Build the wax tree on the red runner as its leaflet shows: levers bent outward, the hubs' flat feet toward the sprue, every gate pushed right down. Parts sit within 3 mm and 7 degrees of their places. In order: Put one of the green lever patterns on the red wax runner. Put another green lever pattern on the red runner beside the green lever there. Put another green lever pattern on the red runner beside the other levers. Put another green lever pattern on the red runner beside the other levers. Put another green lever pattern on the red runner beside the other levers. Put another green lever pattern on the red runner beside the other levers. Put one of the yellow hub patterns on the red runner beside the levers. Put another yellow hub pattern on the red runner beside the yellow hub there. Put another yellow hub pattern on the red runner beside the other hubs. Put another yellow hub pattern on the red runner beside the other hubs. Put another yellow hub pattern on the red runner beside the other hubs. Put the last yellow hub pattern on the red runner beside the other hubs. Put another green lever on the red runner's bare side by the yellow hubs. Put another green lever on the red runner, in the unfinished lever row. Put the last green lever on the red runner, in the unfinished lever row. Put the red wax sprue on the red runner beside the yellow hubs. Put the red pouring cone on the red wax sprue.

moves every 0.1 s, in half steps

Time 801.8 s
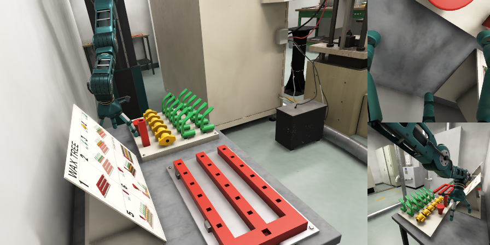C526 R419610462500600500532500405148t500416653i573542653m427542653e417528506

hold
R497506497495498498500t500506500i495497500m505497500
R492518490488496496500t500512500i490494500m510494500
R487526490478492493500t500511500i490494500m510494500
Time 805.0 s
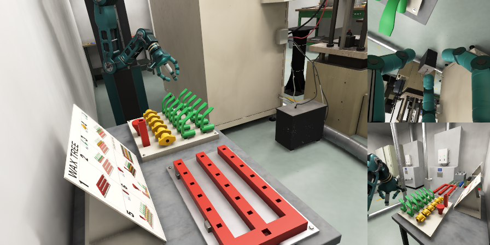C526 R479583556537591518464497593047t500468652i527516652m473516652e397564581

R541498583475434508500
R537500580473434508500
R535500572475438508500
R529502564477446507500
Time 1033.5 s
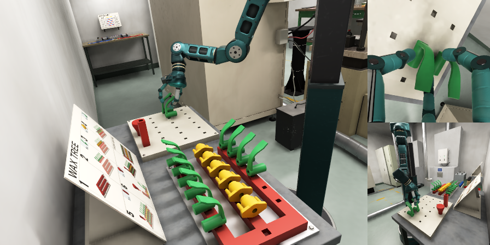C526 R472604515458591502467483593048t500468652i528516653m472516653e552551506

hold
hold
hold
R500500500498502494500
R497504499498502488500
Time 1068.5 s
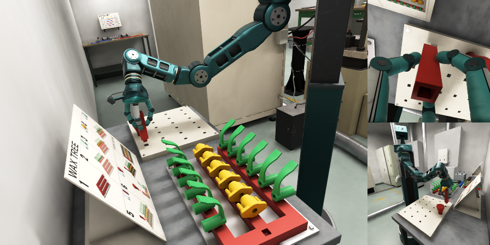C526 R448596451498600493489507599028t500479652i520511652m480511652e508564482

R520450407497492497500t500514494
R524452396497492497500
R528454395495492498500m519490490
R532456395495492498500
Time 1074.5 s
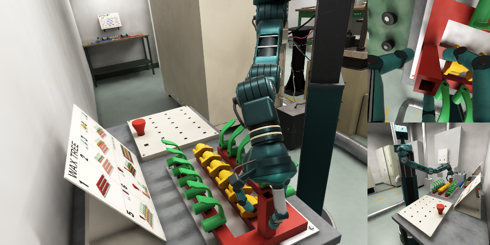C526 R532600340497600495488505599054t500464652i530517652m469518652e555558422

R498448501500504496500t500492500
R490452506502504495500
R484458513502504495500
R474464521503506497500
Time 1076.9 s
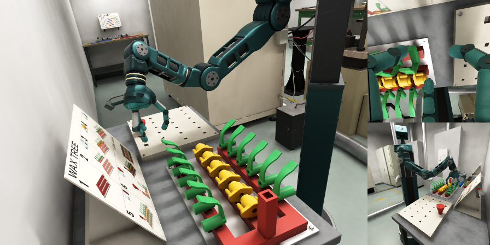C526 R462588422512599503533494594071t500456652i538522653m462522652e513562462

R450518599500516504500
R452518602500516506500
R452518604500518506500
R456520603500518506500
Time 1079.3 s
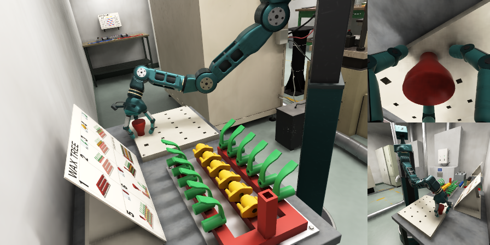C526 R440618478500600500563500577071t500456652i538522653m462522652e515575493

hold
Rt500503500i497499500m502499500
Rt500505500i496497500m504498500
hold
Rt500505500i495497500m504498500
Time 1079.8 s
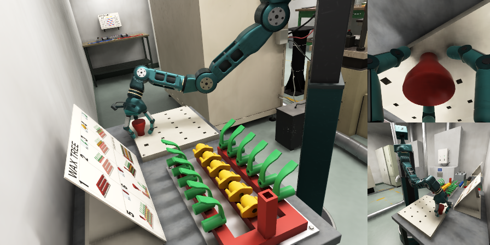C526 R439618478500600500563500577063t500461652i534520653m465520652e515575493

Rt500505500i495497500m504498500
Rt500505500i495497500m504498500
Rt500505500i495497500m504498500
Rt500505500i495497500m504498500
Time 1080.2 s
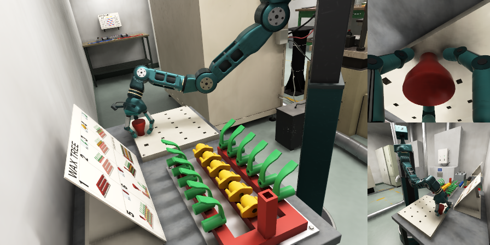C526 R439618478500600500563500577052t500466652i529517653m469518652e515575493

Rt500505500i495497500m504498500
Rt500505500i495497500m504498500
Rt500505500i495497500m504498500
Rt500505500i495497500m504498500
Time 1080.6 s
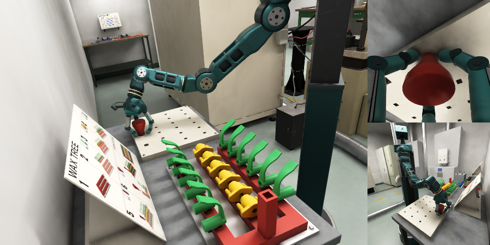C526 R439618478500600500563500577040t500472652i523513653m473515652e515575493

Rt500505500i495497500m504498500
Rt500505500i495497500m504498500
Rt500505500i495497500m504498500
Rt500501500i500500499m504498500
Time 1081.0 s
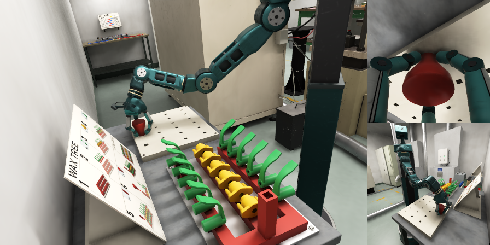C526 R439618478500600500563500577030t500478653i519511653m478513652e515575493

Rt500499500m504498500
Rm504498500
Rt500507498i491495497m505497498
Rt500511496i486492495m510494495
Rt500513495i484491493m513493493
hold
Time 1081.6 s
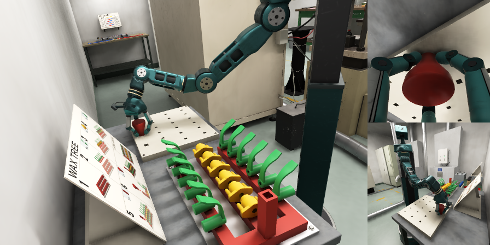C526 R439618478500600500563500577027t500478653i518511653m481511652e515575493

hold
R500488500
R500476500i485492493
R500464500
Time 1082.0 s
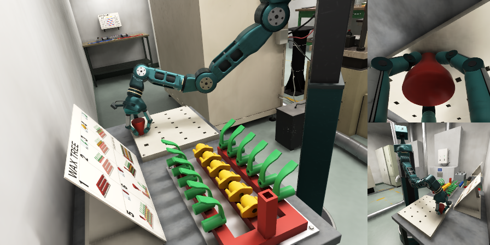C526 R439616478500600500563500577027t500478653i518510652m481511652e515575493

R501460497501498502500
R499462487505486509500t500513494i483491491m514492493
R501468474512472515500t500514494i481490490m516491492
R502470461519458522500t500516493i479489489m517490491
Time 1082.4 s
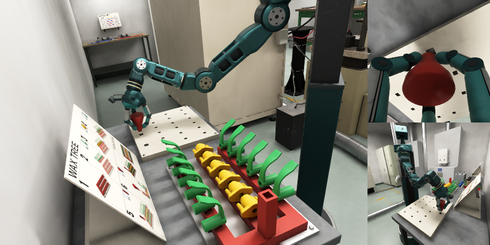C526 R439609476494600504556500583026t500479652i518510652m481511652e514574491

R500470451523450527500i479489489
R502470444525444531500i479489489
R503472441527442530500i479489489
R504472438526442533500
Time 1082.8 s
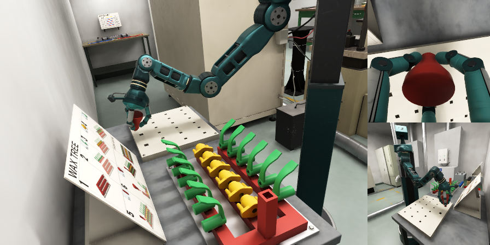C526 R439603466469594514521492597026t500479652i518510652m481511652e518578484

R505472436526442533500
R506472433526442533500i479489489
R508472432525442531500i479489489
R510474432525442531500i479490489
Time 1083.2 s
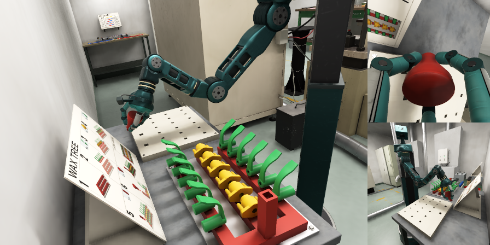C526 R439597454446583513488477597026t500479652i518510652m481511652e523581477

R512474431525442531500i479490489
R513474428523442532500i479490489
R515472428524442534500i479490489
R517474429524442534500i479490488
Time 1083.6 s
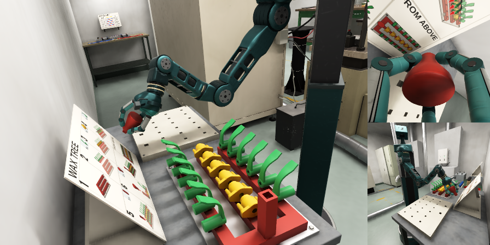C526 R441591437423564497456452576026t500479652i518510652m481511652e527584472

R519476428524440534500i479490488
R519476428524440534500i479490488
R522476429524442534500i479490489
R526478428523442532500i479490489
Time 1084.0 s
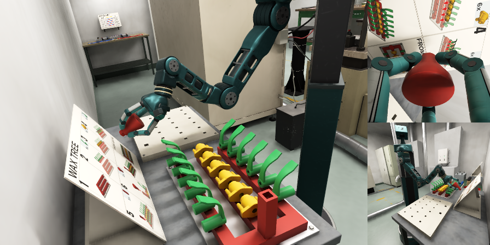C526 R445585421416547472445429544026t500479652i518510652m481511652e531585469

R528480429523442532500i478490489
R531480430524440534500i478490488
R535480431524440534500i478490488
R536482432524440534500i478491488
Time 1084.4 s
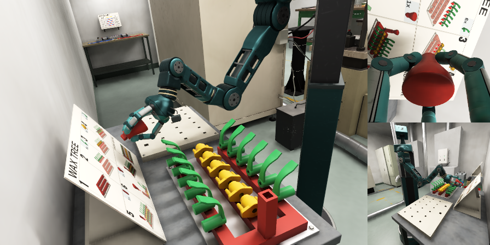C526 R451581406424535445453412508026t500479652i518510652m481511652e532585466

R538484432523440532500i478491488
R541486435521440533500i478491488
R544486436522442534500i478491488
R546488437522442534500i478491488
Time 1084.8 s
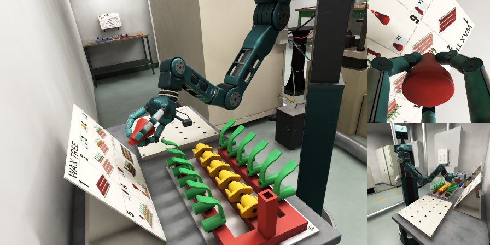C526 R460578391445530422478405478026t500479652i518510652m481511652e532583462

R548488436524440534500i478491488
R552490439524440534500i478491488
R554492440524440534500t499515493i478491488
R555492442521440533500t499515493i477491488
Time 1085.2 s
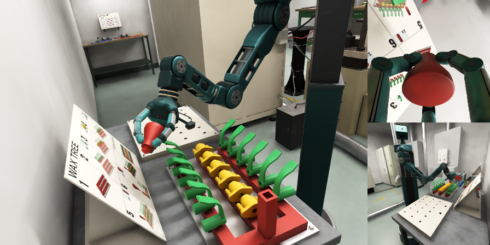C526 R470577380470534411509408462026t500479652i518510652m481511652e531579456

R556492444521442533500t499515493i477491488
R557494448522442534500t499515493i477491488
R560494449524442534500t499515493i477491488
R560496449524440534500t499515493i477491488
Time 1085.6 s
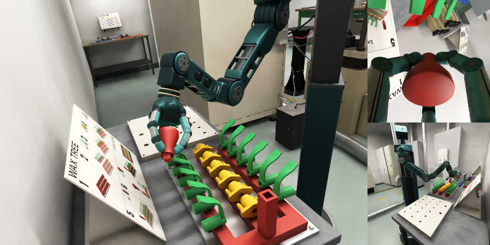C526 R482576368499545410547421460026t500479652i518510652m481511652e531573448

R560496451522442534500t499515493i477492488
R562496455522442534500t499515493i477492488
R562496456523442536500t499515493i477492488
R563496458523442536500t499515493i477492488
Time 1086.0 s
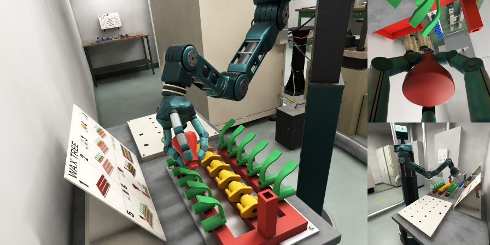C526 R495575358522561424578442476026t500479652i518510652m481511652e534565438

R564498460522442534500t499515493i477492488
R563498463524442534500t499515493i477492488
R561500464523442536500t499515493i477492488
R560500466523442536500t499515493i477492488
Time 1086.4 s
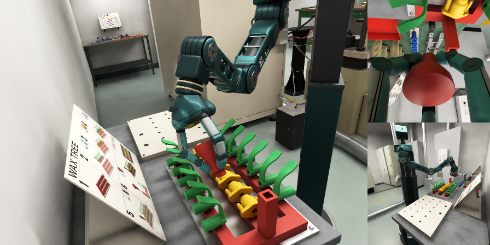C526 R510576350532581451594468509026t500479652i518510652m481511652e539556428

R561502470523442536500t499515493i477492488
R560502472523442536500t499515493i477492487
R559504475521442537500t499515493i477492487
R555504476521444537500t499515493i477492487
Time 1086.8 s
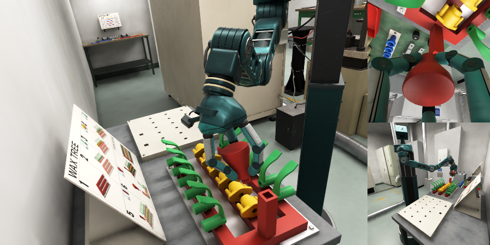C526 R522577344524594477588488545026t500479652i517510652m481511652e548549420

R552508480520444535500t499515493i477492488
R547510482519450531500t499514493i477492488
R537514486517458528500t499514493i477493488
R524518491512472519500t499514493i477493488
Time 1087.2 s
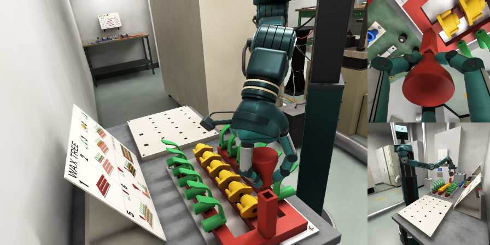C526 R531580341506600497568498573026t500479652i517510652m481511652e558544415

R512520498506484510500t499514494i477493488
R504514500t499514494i477493488
R500504500t499514494i477493488
Rt499514494i477493488
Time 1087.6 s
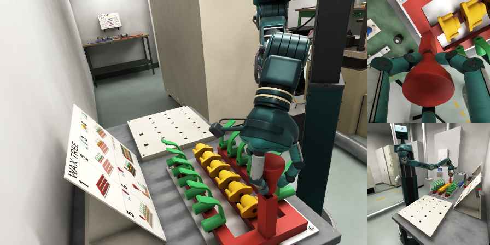C526 R533583341502600500563499578026t500479652i517510652m481511652e560545415

Rt499514494i477493488
Rt499514494i477493488
R501504502t499514494i477493488
R501508502500502500500t499514494i477493488
R500510500t499514494i477493488
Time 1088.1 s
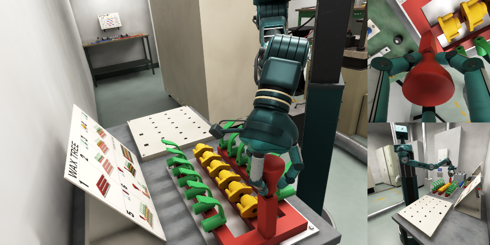C526 R533584341502600500564499577026t500479652i517510652m481511652e560545415

R500510500t499514494i477493488
R500512500t499514494i477493488
R500512500t499514494i477493488
R500510500t499514494i477494488
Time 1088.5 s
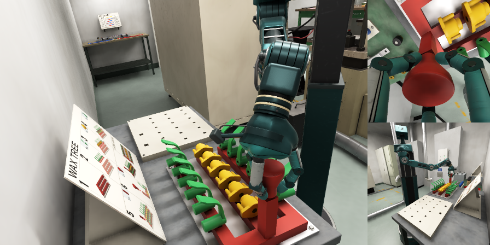C526 R533586341502600500564499577026t500479652i517510652m481511652e560546415

R501510502t499514494i477494488
R501512502t499514494i477494488
R500510500t499514494i477494488
Rt499514494i477494488
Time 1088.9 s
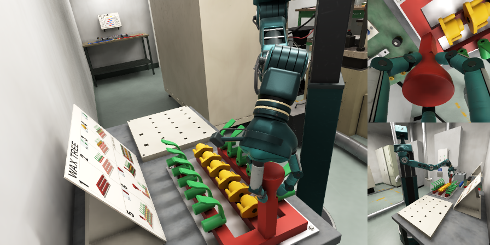C526 R533588341502600500564499577026t500479652i517510652m481511652e560547416

Rt499514494i477494488m517490491
Rt499514494i477494488
Rt499514494i477494488
Rt499508497i486496494m511494495
Rt500501499i497499499m502499499
R501502502t500499500i501500500m499500500
R500500500t500498500i501501500m499501500
R500500500t500498500i501501500m499501500
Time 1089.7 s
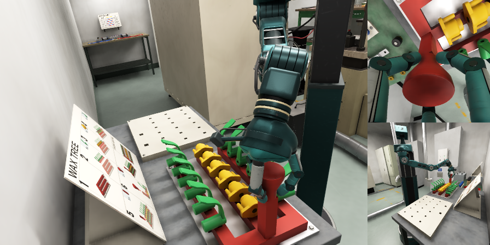C526 R533588341502600500564499577030t500477652i519511652m479512652e560548416

R500498500t500498500i502501500m498501500
Rt500493500i507504500m494504500
R500496500t500488500i512507500m489506500
R500496500t500484500i515509500m486508500
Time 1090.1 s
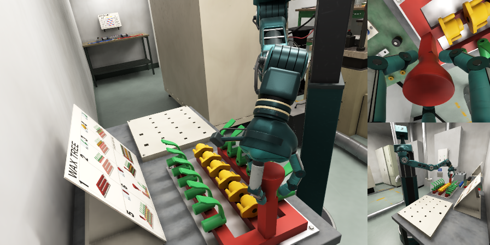C526 R533588341502600500564499577043t500470652i525514652m473515652e560547416

Rt500486500i513508500m488507500
Rm493504500
hold
hold
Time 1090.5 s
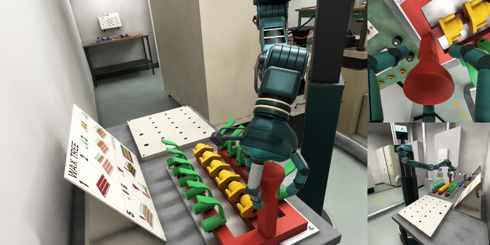C526 R533587341502600500564499577070t500457652i538522652m463522652e560547415

R499484503
R497470508503502501500
R493464520507504502500
R491468533511506500500
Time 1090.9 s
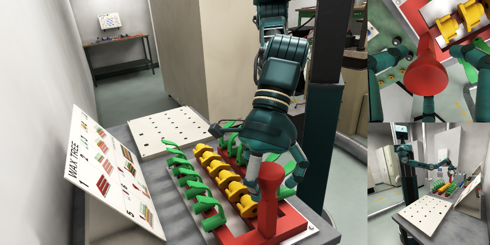C526 R532583342501600502565497576071t500456652i538522652m462522652e560545415

R491470538508506499500
R491470538506506500500
R495468536
R503460535500502500500
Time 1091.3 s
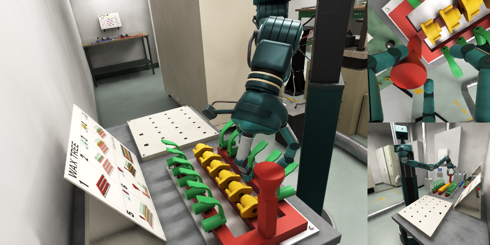C526 R530577349502600506568494573071t500456652i538522652m462522652e558547416

R516448541497500499500
R528436545496498500500
R542430542494494500500
R549432532494492500500
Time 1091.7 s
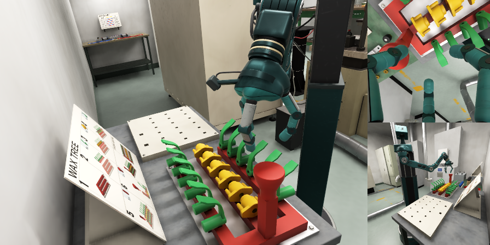C526 R534566358501600503567497574071t500456652i538522652m462522652e560551417

R542446520496494500500
R531464507497496499500
R516482502
hold
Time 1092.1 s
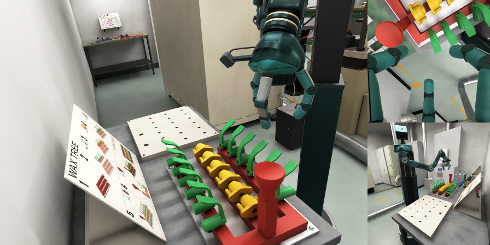C526 R542556361501600499564500577071t500456652i538522652m462522652e563549416

hold
hold
hold
hold
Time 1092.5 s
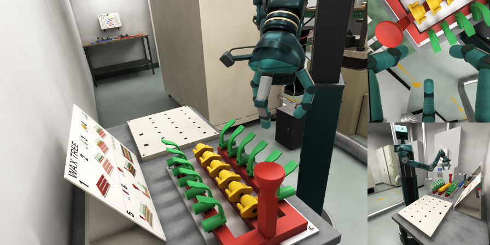C526 R542556361502600500564499577071t500456652i538522652m462522652e562549416

hold
hold
R500500500
hold
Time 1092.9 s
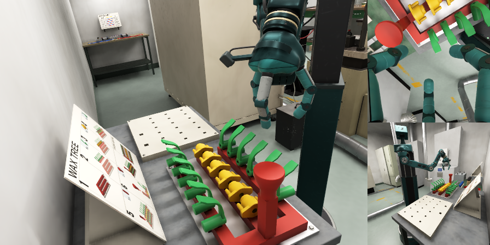C526 R542556361502600500564499577071t500456652i538522652m462522652e562549416

done
